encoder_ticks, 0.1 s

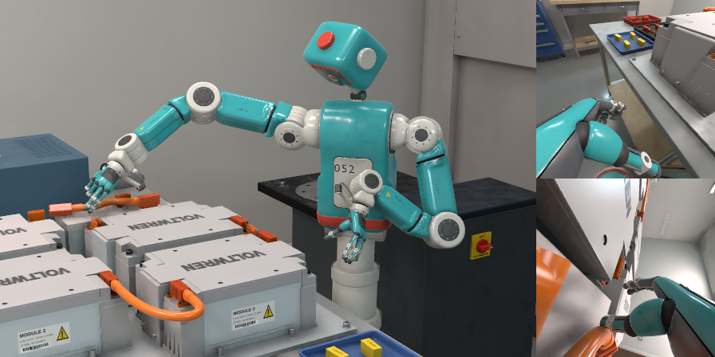R joints -13 111 -33 66 45 19 32, 325 -541 1002, 30 -58 -76, 94 29 16, 44, tips 14 12 84, 16 66 83, 4 66 83, -6 26 44, -14 26 39. L joints 17 22 -67 145 -18 -105 128, 244 -6 925, 34 -66 -67, -69 -66 30, 63, tips 10 8 81, 14 -69 82, 3 -70 83, -8 -70 80, -19 -69 68. Torso joints 385. Camera 2035 299 1588, -93 -24 -27, -25 97 0
1901,3312,1671,2799,2563,2263,2414,44,14,12,84,16,66,83,4,66,83,-6,26,44,-14,26,39,2247,2295,1291,3694,1848,853,3504,63,10,8,81,14,-69,82,3,-70,83,-8,-70,80,-19,-69,68,385

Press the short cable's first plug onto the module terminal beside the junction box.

1905,3311,1657,2794,2562,2267,2412,63,2,-27,69,16,66,83,4,66,83,-6,26,44,-14,26,39,2247,2294,1289,3696,1845,852,3504,63,10,8,81,14,-69,82,3,-70,83,-8,-70,80,-19,-69,68,385
